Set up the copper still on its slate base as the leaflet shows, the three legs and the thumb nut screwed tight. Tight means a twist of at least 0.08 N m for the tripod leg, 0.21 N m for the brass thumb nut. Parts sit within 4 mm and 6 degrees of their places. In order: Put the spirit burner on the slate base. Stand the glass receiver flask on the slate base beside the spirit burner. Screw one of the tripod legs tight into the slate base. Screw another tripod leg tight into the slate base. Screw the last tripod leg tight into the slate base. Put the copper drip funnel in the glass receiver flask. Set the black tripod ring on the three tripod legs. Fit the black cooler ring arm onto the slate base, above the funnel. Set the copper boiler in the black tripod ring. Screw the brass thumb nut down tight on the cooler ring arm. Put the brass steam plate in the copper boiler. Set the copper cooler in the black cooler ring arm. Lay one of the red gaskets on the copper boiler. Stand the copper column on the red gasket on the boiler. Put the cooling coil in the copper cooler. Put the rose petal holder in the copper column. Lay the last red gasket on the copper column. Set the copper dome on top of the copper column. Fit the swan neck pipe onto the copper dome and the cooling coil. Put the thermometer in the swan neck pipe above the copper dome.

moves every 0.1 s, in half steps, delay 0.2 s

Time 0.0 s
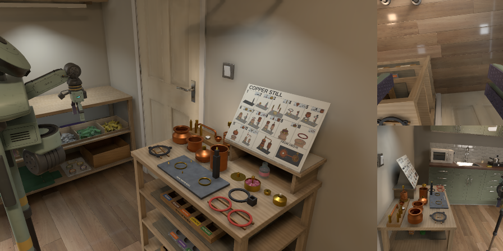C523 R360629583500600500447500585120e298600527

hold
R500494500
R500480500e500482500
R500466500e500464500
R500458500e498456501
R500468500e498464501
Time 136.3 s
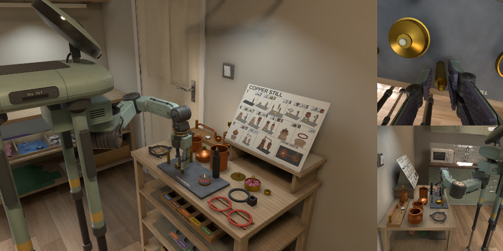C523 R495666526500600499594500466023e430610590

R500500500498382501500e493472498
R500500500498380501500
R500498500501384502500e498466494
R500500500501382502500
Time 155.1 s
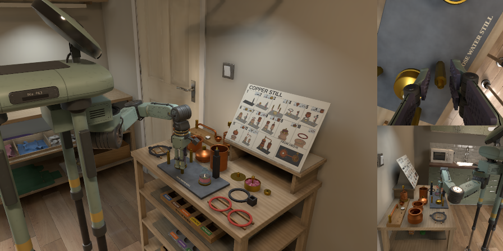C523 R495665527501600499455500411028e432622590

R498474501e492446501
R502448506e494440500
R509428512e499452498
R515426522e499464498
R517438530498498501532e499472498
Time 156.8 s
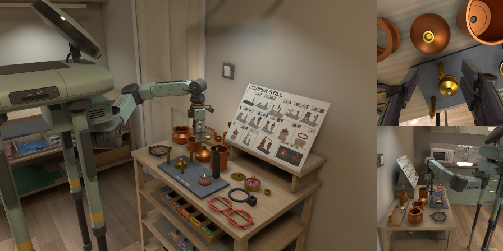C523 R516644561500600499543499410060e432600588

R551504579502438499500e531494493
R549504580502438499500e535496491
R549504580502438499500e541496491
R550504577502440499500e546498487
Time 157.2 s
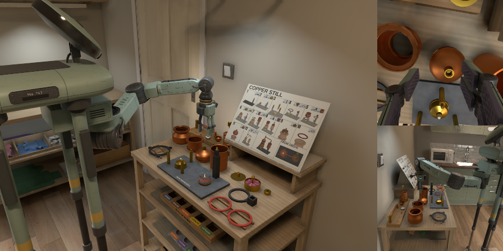C523 R526645578500600499579500439060e439599586

R547504574502440499500e548500486
R542508568502438499500e548500485
R535512555502440499500
R528516541502446499500
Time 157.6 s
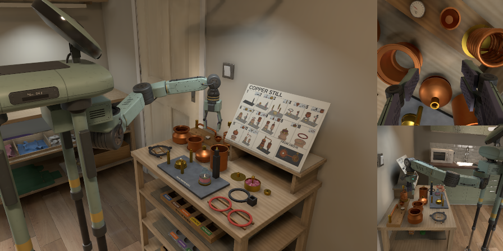C523 R537646596499600499599500486060e449598583

R523520534502462499500
R519526529502482499500
R519544527
R517560528
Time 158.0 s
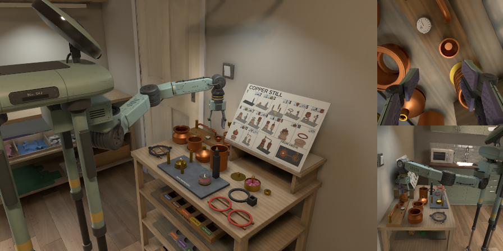C523 R542649603499600499599501513060e456601581

R513554517502500499500
R505538507e503512503
R503516501
R500504500
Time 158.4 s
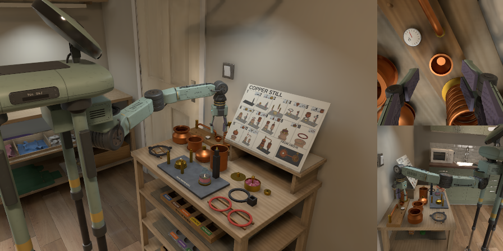C523 R545660608500600500599500515060e459607580

R500500500
hold
hold
hold
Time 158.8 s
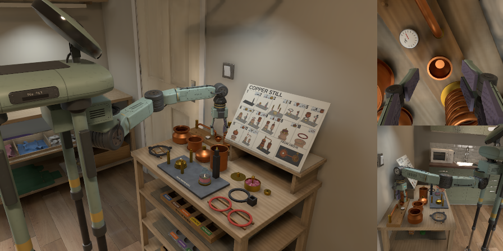C523 R545661608500600500599500515060e459606580

R500502500
R500504500
R500504500
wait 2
R500512500
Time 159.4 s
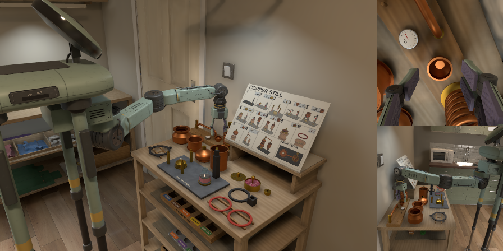C523 R545662608500600500599500515060e459607581

R500524500
R500534500
R500532500
R500524500
R500512500
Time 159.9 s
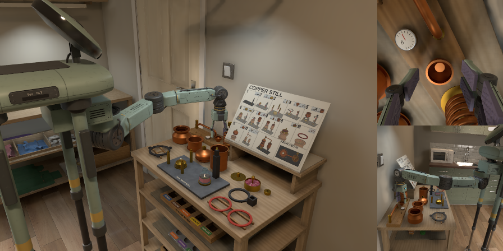C523 R545668608500600500599500515060e459610581

hold
hold
R500500500500500500472
hold
hold
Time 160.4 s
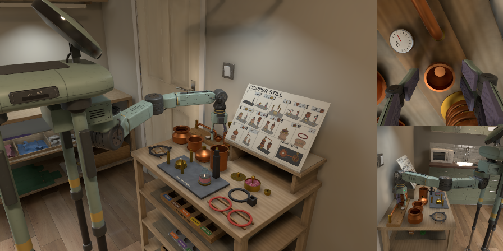C523 R545669608500600500599500515060e459611581

hold
hold
hold
hold
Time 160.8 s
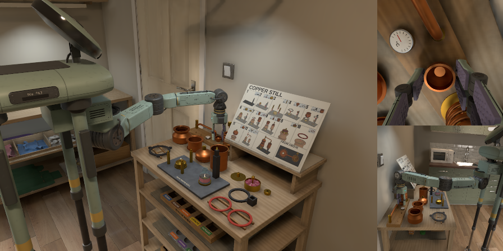C523 R545669608500600500599500515040e459611581

hold
hold
hold
R500486500
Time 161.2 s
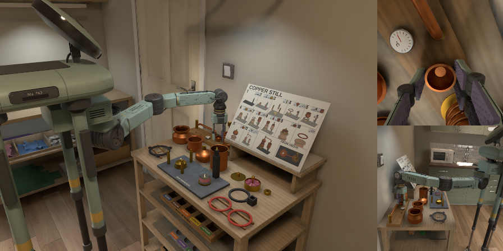C523 R545669608500600500599500515039e459611581

R500470500
R496440495e497464497
R491420488
R479408472
R467412450
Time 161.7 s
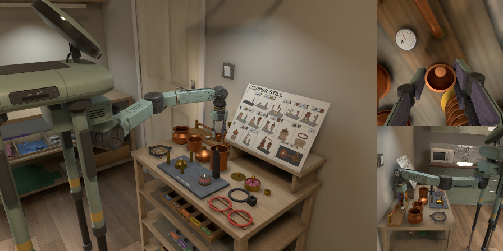C523 R544660607500600500599500515039e458605581

R454432427498506501500e442458515
R445456416498510501500e435466515
R440476407498510501500e433478516
R437490406496510501500e439490514
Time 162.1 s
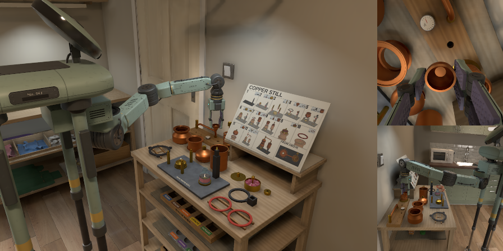C523 R537644595501600501599499512039e446596584

R439496403496508501500e444490510
R439500403497508503500e452492507
R441500403499508503500e461492504
R441500398498508501500e467494504
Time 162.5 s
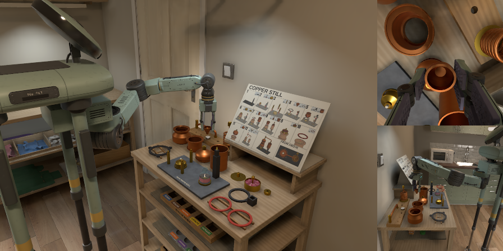C523 R524642576501600501600499506039e433594586

R447498398498510501500e477492500
R455498395496510501500e491490499
R464498390496510501500e509488495
R473498386498508501500e527484492
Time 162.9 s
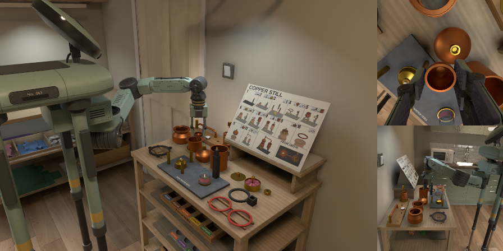C523 R512642555501600501600499499039e428591586

R492500386498508501500e550482486
R512500389498506501500e573480479
R535502393498506501500e594482472
R552506398498506501500e604484464
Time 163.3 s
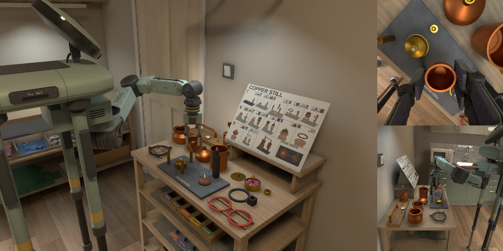C523 R508641529500600501600500493039e437587583

R555522413498506501500e602516469
R546534430e590542477
R530540455
R513532483
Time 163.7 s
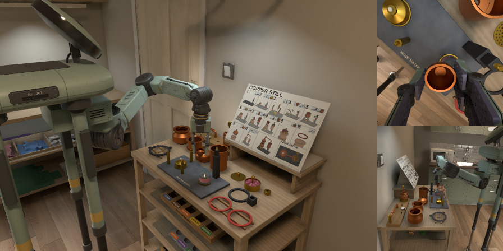C523 R518644511499600500599501489039e459589576

R502518495
hold
hold
R500500500
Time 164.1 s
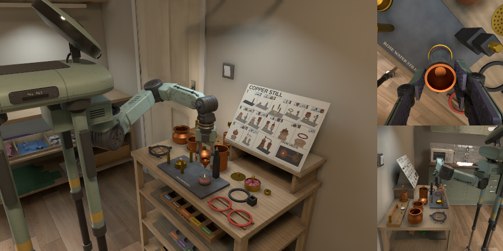C523 R520650507500600500599500489039e462592576

hold
R500504500
R500506500499500498500
R500508500
R501510502
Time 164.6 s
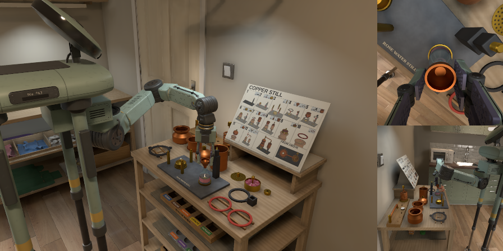C523 R520650507500600500599500489039e461593576

R500510500
R500510500
R500510500
R500510500
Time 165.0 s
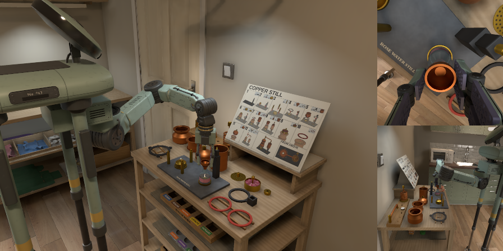C523 R520652508501600500599499489039e461594576

R500510500
R500510500
R500508500
R500498500
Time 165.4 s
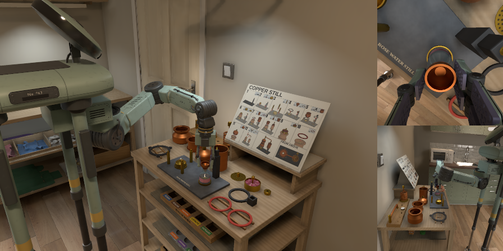C523 R520654508501600500599499489039e462595577

hold
hold
hold
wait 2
R500498500500500500514
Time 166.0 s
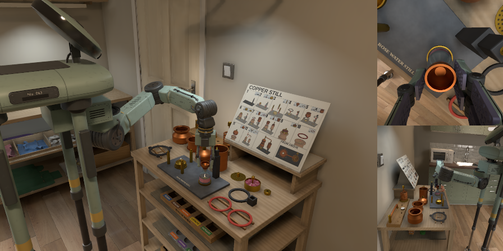C523 R520654508501600500599499489039e462595577

hold
R500498500
hold
hold
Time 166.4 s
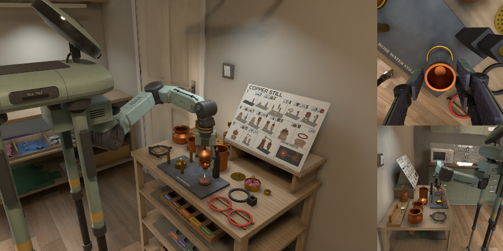C523 R520654508501600500599499489054e462595577

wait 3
R498486501
R497470503
R492452512
R487444522500500500485
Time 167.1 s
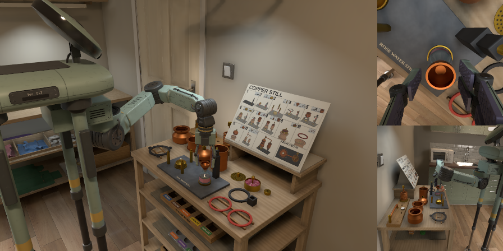C523 R520651508501600500599499489054e461594577

R484456527500494500500e467476508
R482476526501482502500
R479490529499458503500
R476496539500436500500
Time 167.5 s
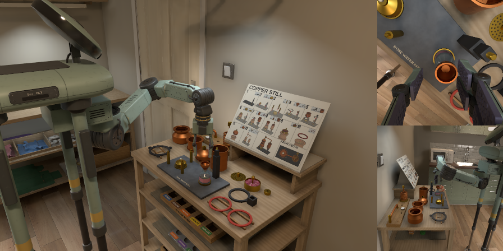C523 R517642513501600500600499494042e455590578

R466506553500422500500e430478517
R456516565500416500500e416486520
R451522574500414500500e415520529
R448522579500414500500
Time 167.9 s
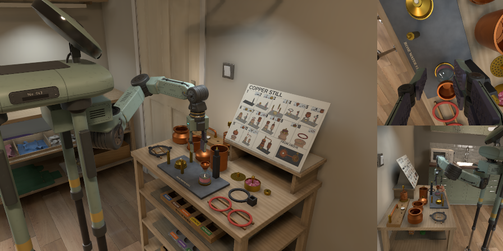C523 R509643525501600500585499553039e441586582

R449522581499414503500
R448522579501414502500
R447524577501414502500e405490497
R446524580500414500500e403486491
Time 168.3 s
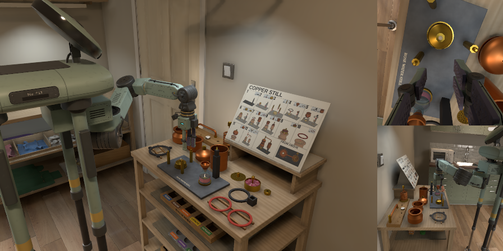C523 R499648540501600500544500590039e421590586

R447522581500414500500e408490487
R448522579501416502500e417492484
R448524579501412502500
R449522576500416500500e430526490
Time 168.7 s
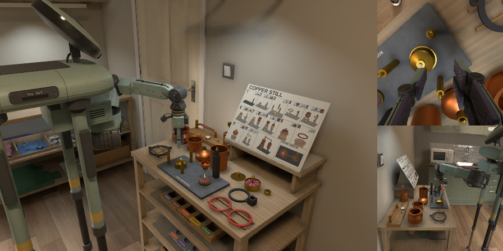C523 R486653559500600500475500597039e401588583

R454522570500416500500e439530491
R462522559500418500500
R473518542501432502500
R479518531503448501500
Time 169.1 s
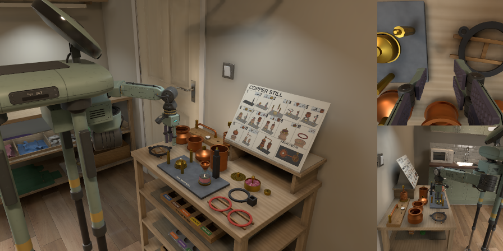C523 R478657572500600499429501570039e388592581

R481530528503472501500
R481540528500492500500
R486540520
R493534511e494510502
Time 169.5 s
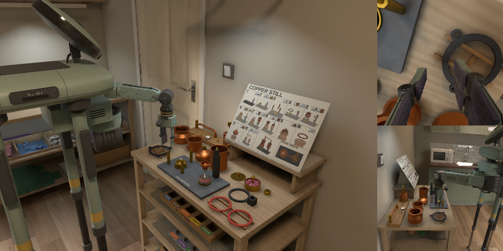C523 R474664578500600500414500550039e384594580

R497518503
R498506501
hold
hold
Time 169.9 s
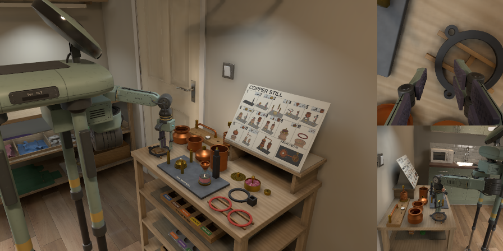C523 R473668580500600500414500551039e383596580

R502512499
R502524499
R500532500
R500534500
R500524500
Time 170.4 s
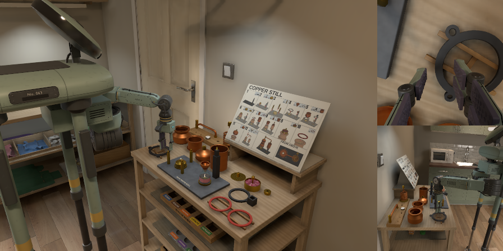C523 R473671580500600500414500551039e383598580

R500512500
hold
hold
hold
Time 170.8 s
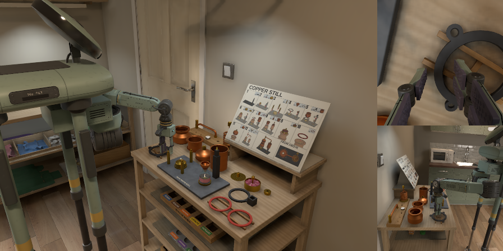C523 R473676580500600500414500551039e383600581

R500500500500500500471
hold
hold
hold
hold
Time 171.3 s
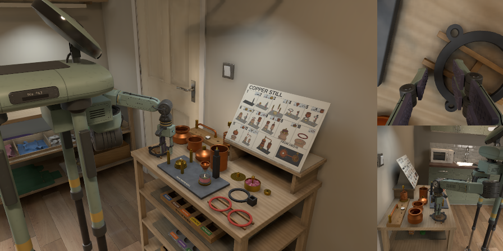C523 R473676580500600500414500551028e383600581

hold
hold
hold
hold
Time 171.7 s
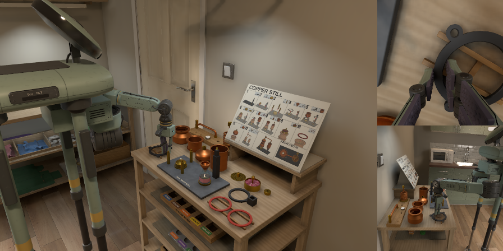C523 R473676580500600500414500551017e383600581

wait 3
R500490500
R500474500
R501450497
R504428494e503460490
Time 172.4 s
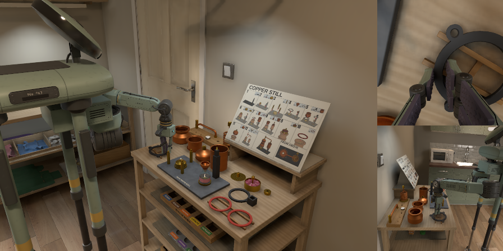C523 R473675580500600500414501551017e383599581

R512414485e511450490
R522410473501498502500e521450494
R535430455501494502500e535478508
R546452440500492500500e553500521
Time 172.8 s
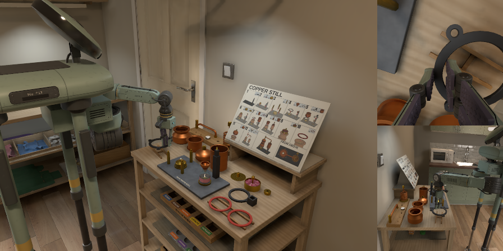C523 R475657576500600500413500550017e385590579

R554474427500492500500
R558482421500492500500
R562486420500492500500e587504523
R564486419500492500500e595508520
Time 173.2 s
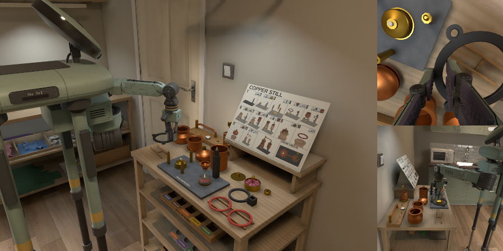C523 R484650564500600500411500545017e398588583

R562490420500492500500e597492509
R558494421500492500500e596496505
R549512435500494500500e584522509
R536530453
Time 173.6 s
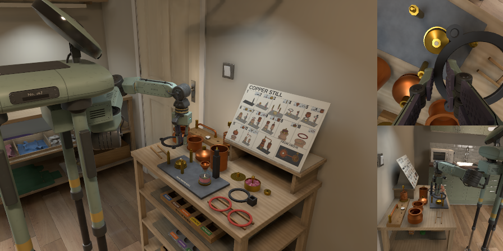C523 R499647545500600501408500539017e419588585

R522534473497498499500
R507526489
R501514497500500500500
R500504500
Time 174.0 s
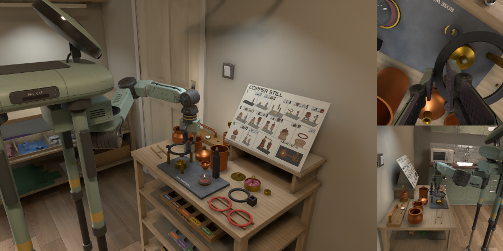C523 R504653538500600500407500537017e427593586

hold
hold
R498500501
R499504503500498500500
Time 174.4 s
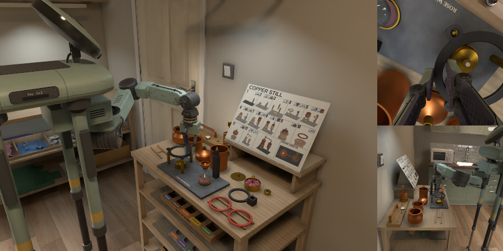C523 R504654538500600500407500537017e428593586

R501508502
R500508500
R500510500
R500510500
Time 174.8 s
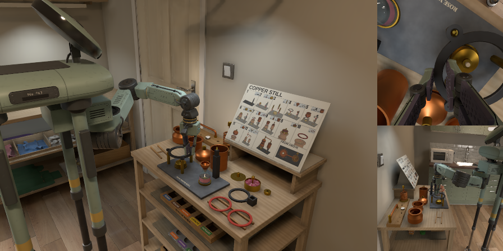C523 R504656538501600500407501537017e428594587

R500510500
R500510500
R500508500
R500506500
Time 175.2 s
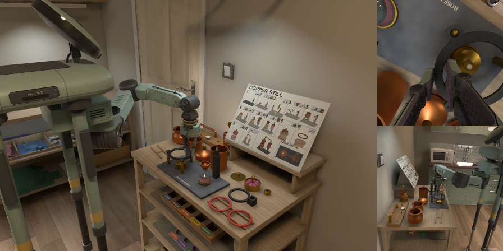C523 R504658538501600500407501537017e428595587

R500504500
R500504500
R500496500
hold
hold
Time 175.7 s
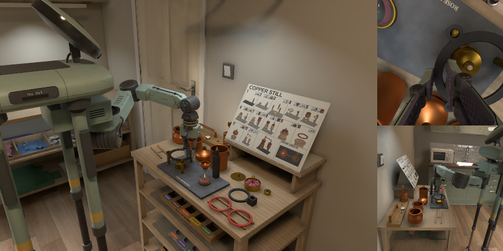C523 R504659538500600500407500537017e428595587

hold
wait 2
R500498500500500500518
hold
hold
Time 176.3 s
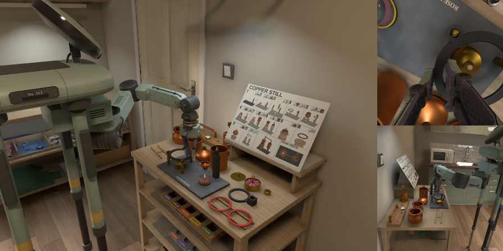C523 R504659538501600500407501537017e428595587

hold
hold
hold
hold
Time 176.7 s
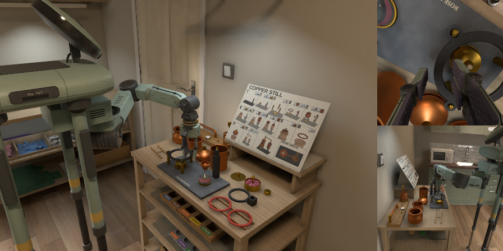C523 R504658538501600500407501537035e428595587

hold
R499486498
R500472496
R506452487
R511442477500500500513
R514450469500502500500
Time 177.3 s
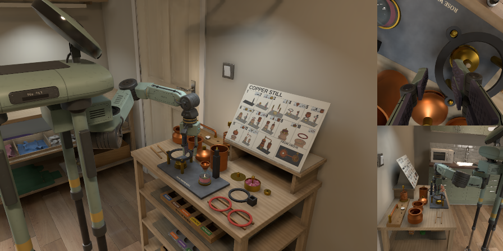C523 R505653537501600500407501537035e428593586

R513468467501508502500
R515480465500526500500e537488491
R517486460500544500500e541498491
R521490447500554500500e556506490
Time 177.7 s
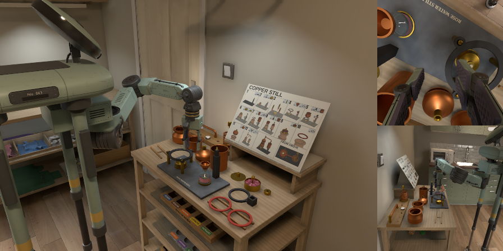C523 R508644529501600500413501548048e435589584

R528494436500558500500e571508484
R534498424500560500500e581506476
R536502418500560500500e589508469
R540502417500560500500e591510462
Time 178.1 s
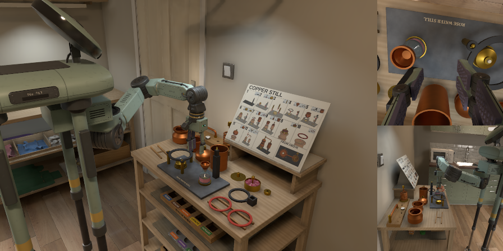C523 R513643517500600500436500577048e449590581

R546502423500558500500e587510457
R551502426498558501500e585512454
R556502432498558501500e578514452
R563500438499560498500e573516450
